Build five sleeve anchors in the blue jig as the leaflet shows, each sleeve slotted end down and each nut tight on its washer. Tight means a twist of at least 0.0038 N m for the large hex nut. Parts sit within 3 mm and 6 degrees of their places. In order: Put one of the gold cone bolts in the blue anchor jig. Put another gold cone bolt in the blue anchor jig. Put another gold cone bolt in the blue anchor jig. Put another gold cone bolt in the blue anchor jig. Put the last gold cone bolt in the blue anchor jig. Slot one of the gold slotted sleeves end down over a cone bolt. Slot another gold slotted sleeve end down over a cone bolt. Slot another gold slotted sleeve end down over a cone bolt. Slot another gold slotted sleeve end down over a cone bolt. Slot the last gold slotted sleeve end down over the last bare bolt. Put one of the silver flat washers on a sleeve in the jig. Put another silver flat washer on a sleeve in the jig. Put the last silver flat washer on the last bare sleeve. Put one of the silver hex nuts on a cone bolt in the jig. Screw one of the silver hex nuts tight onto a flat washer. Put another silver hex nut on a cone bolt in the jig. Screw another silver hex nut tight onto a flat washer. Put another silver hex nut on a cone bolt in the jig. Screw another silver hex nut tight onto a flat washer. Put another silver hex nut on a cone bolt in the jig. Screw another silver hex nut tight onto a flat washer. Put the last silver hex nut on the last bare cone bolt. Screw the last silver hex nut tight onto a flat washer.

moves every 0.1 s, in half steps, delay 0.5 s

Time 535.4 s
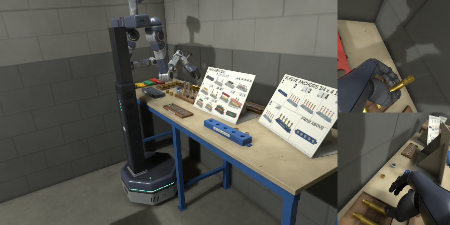C521 R551617752529594519559499419030t515523625i524568626m506569625r490540566l479539560e489595695 L506613827590542489508460408009t515469624i523444625m506445625r490457556l478458551e394590768

R514538507493500512500i500502501
R512530506494500510500m500502501
R507522504496500507500
R505514503499500504500
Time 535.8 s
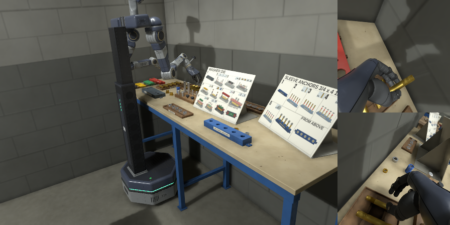C521 R555627755521597514555500416021t515529624i523565624m506566625r490540566l479539559e493593702 L506613827590542489508460408009t515469624i523444625m506445625r490457556l478458551e394590768

hold
R499500496500500500500
hold
hold
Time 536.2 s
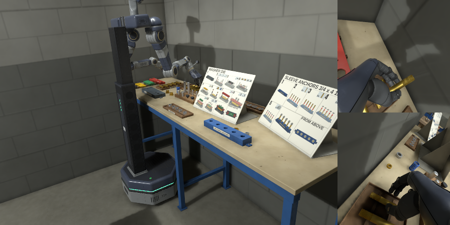C521 R558636757513599508555499416024t515527624i524567625m506567625r490540566l478539560e498590708 L506613827590542489508460408009t515469624i523444625m506445625r490457556l478458551e394590768

hold
hold
L499498496
hold
L499496496
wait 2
R498498499
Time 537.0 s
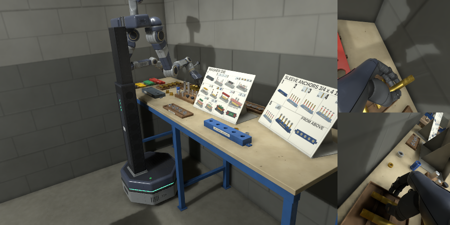C521 R558637757512599508555500416024t515527624i524567625m506567625r490540566l478539560e498590708 L506613827590542489508460408009t515469624i523444625m506445625r490457556l478458551e394590768

hold
R500502498
R502508500
R502514501
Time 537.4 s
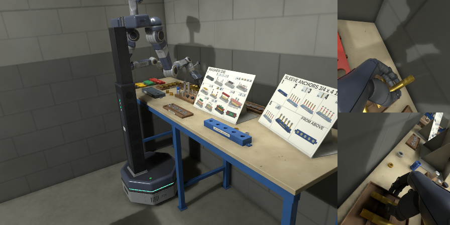C521 R558636757512599508555500416024t515527624i524567625m506567625r490540566l478539560e498590708 L506613827590542489508460408009t515469624i523444625m506445625r490457556l478458551e394590768

R500516502
R500518500500500502500
R500518500 Li499509497m500506498
R500512500
R500508498
R499506496
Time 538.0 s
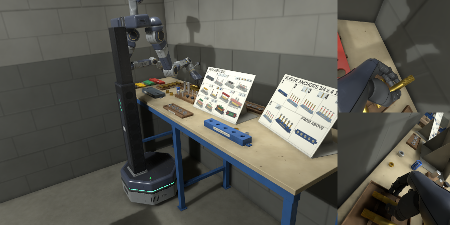C521 R559639757512599508555500416024t515527624i524567625m506567625r490540566l478539560e498589709 L506613827590542489508460408009t515469624i523444625m506445625r490457556l478458551e394590768

hold
hold
R499504496t500504500i500496500m500497500
Ri500495500m500496500
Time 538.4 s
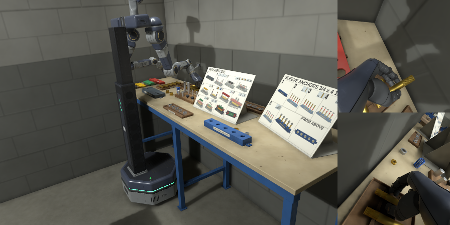C521 R559642758511599508554500416024t515527624i524567625m506567625r490540566l478539560e498589709 L506613827590542489508460408010t515469624i524444625m506444626r490457556l478458551e394590768

Rt500504500i500495500m500496501
Rt500504500i500495500m500496501
Ri500495500m500496500
Rt499503500i500494500m500494500
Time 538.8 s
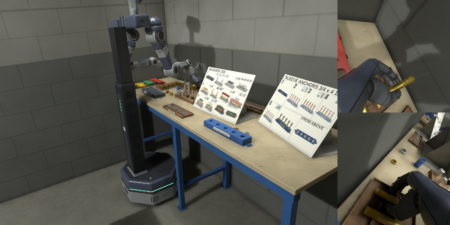C521 R559642758511599507555500416023t515527624i524567625m506565625r490540566l478539560e498589709 L506613827590542489508460408010t515469624i524445625m506444626r490457556l478458551e394590768

Rt500501499i500498499m500499499
Rt500507498i499497498m500497498r500500499l500500499
Rt501513496i499495498m499496497r500500497l501500497
Rt502515496i499494498m499494498
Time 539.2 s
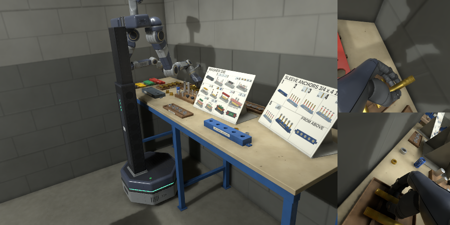C521 R559643758511599507554500416013t516532624i524560626m506561626r490540566l478539560e498589709 L506613827590542489508460408010t515469624i524445625m506444626r490457556l478458551e394590768

Rr500500497l501501497
Ri499493498r500500497l501500497
Rm500493497r500500497l500500498
R500498498r500500497l500500498
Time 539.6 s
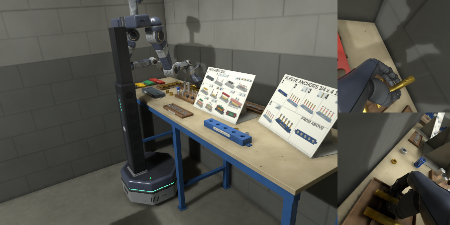C521 R559643758511599507554500416011t515533624i524559625m507559625r490540565l479539559e498589709 L506613827590542489508460408010t515469624i524445625m506444626r490457556l478458551e394590768

R500494498
R500490498i498493497r500501497l500501498 Lt504485496i497509497m499507497
R500484498
R498480499
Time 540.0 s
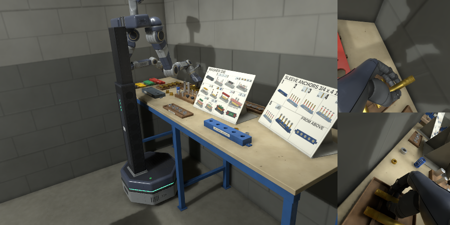C521 R559643758511599507555500416010t515533624i524559626m506559625r490540562l479540555e498589709 L506613827590542489508460408010t515469624i524445625m506444626r490457556l478458551e394590768

R498476499m499494497r499501498l500501498
R498472499
R498466499502500500500
R499460496503500497500i499493498r500502499
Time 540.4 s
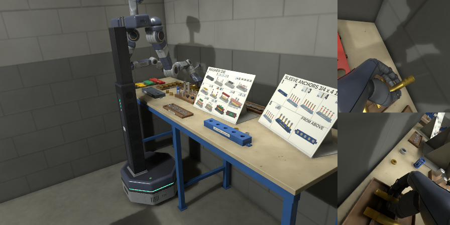C521 R559642758511599508555500416010t515533624i524558625m507559625r490541559l479540553e498589709 L506613827590542489508460408010t515469624i524444626m506445626r490457556l478458551e394590768

R499454494509498494500
R497450495515498492500
R496444493519498492500
R498442490522498489500
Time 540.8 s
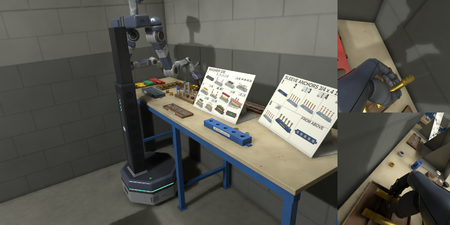C521 R559636758511599508555500416010t515533624i524559625m506559625r490542556l478541551e498589709 L506613827590542489508460408010t516469625i523444626m506445626r490457556l478458551e394590768

R499448486525498486500
R499458478527496485500
R501468467529496485500
R500476457529496485500 Lt502485495
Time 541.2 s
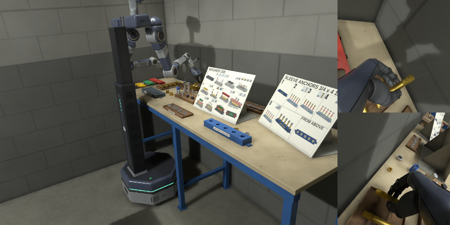C521 R558626757516597516556505417010t515533624i524559625m506559625r490543556l478542551e497591706 L506613827590542489508460408010t516469625i523444626m506445626r490457556l478458551e394590768

R501482452527496485500
R501486451527498485500
R501488451530498487500
R503488450529496485500
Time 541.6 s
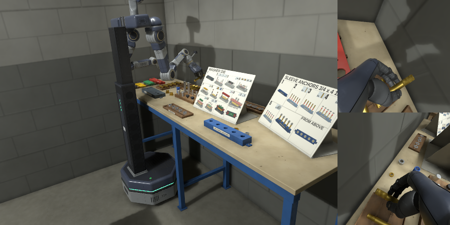C521 R559615754526589538559517421010t515533624i524559625m506559625r490543556l478542551e489595695 L506613827590542489508460409010t516469625i523444626m506445626r490457556l478458551e394590768

R503488450529496485500
R501490451529498485500
R501488451529498485500
R501488452527496485500
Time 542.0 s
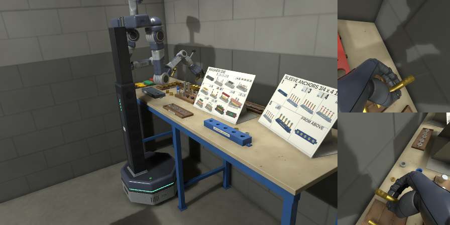C521 R559611745533577555563525427010t515533624i524559625m506559625r490543556l478542551e480597685 L506613827590542489508460408009t515469624i523444626m506445626r490457556l478458551e394590768

R500490457523496486500
R500490465522498489500
R500492475517500492500
R500494484509500494500
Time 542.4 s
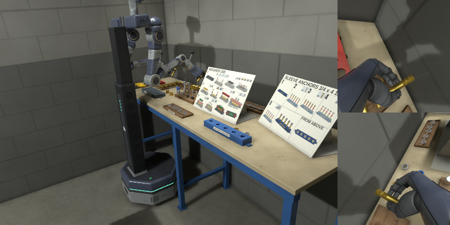C521 R561608734540556573569534436010t515533624i524559625m506559625r490543556l478542551e460595670 L506613827590542489508460408009t515469624i523444626m506445626r490457556l478458551e394590768

R498498492
hold
hold
hold
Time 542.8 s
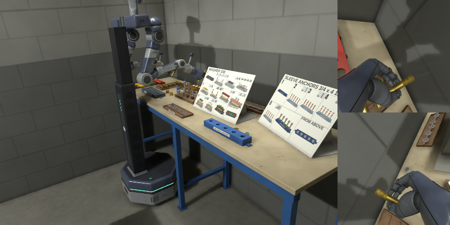C521 R561606727542541581573538443010t515533624i524559625m506559625r490543556l478542551e452591666 L506613827590542489508460408009t515469624i523444626m506445626r490457556l478458551e395590768

hold
B495497500
B486492500
R496496493502500500500 Lt502486496 B476486500
R493496487 B467481500
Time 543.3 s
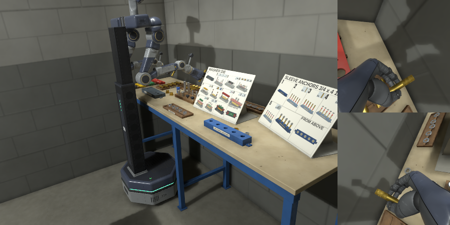C521 R561606726543538582574538444010t515533624i524559625m506559625r490543556l478542551e450590665 L506613827590542489508460408009t515469624i523444626m506445626r490457556l478458551e395590768

B459477500
B453473500
B449470500
B446469500
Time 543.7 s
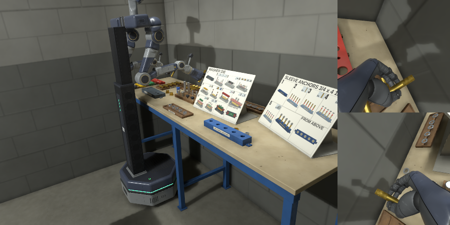C521 R559606723543539582573538444010t515533624i524559625m506559625r490543556l478542551e448590663 L504614824590543489508460409009t515469624i523444626m506445626r490457556l478458551e393590765

B444469500
B445469500
B447469500
B451472500
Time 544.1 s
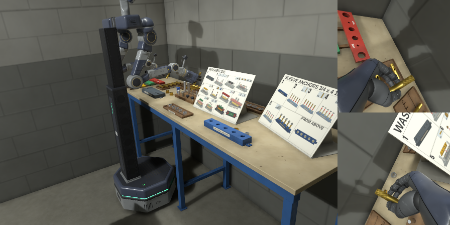C521 R547605703543538582574538444010t515533624i524559625m506559625r490543556l478542551e437590645 L492613804590542489508460408009t515469624i523445626m506445626r490457556l478458551e382590748

B457475500
B464479500
B472484500
B482490500
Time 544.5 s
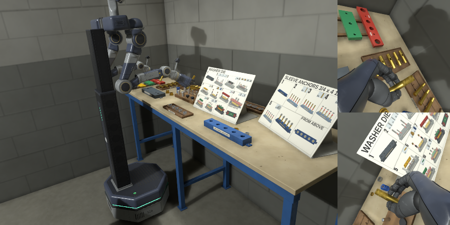C521 R532605679543538582574538444010t515533624i524559625m506559625r490543556l478542551e422590621 L477613780590542489508461408009t515469624i523445626m506445626r490457556l478458551e368590724

B492495500
B498497500
B499494500
B498487500
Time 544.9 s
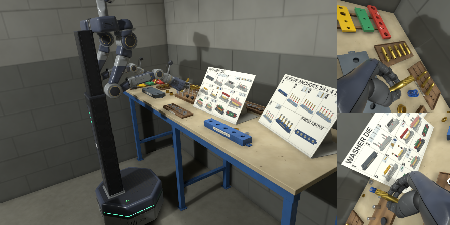C521 R520605659543538582574538444010t515533624i524559625m506559625r490543556l478542551e409590599 L465612760590542489508461408009t515469624i523445626m506445626r490457556l478458551e354590702

B498481500
B497475500
B495469500
B495463500
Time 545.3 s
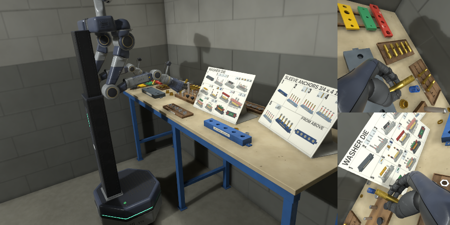C521 R519605657543538582574538444010t515533624i524559625m506559625r490543556l478542551e408590597 L464613758590542489508460408009t515469624i523445626m506445626r490457556l478458551e353590700

B495458499
B494454499
B493450500
B493446500
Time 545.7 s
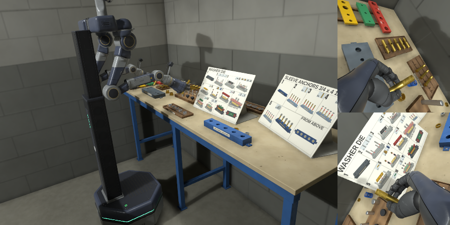C521 R523605646543538582574538444010t515533624i524559625m506559625r490543556l478542551e412590586 L468613748590542489508460408009t515469624i523445626m506445626r490457556l478458551e357590689

B492442500
B492439500
B491437500
B491435500
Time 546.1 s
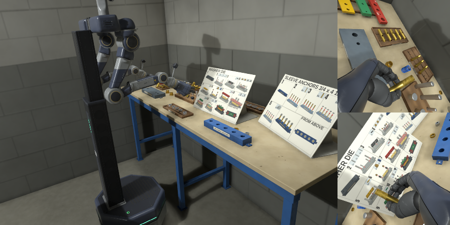C521 R530606630543538582573538444010t515533624i524559625m506559625r490543556l478542551e417590572 L475613732590542489507460409009t515469624i523445626m506445626r490457556l478458551e363590675

B491433500
B491431500
B491431500
B491432500
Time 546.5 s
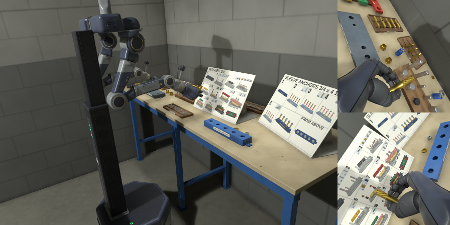C521 R539605605543538582573538444010t515533624i524559625m506559625r490543556l478542551e426590548 L484613707590542489507460408009t515469624i523445626m506445626r490457556l478458551e372590651

B491433499
B491434499
Lt501486496i499509496m500507496 B491435500
B492438500
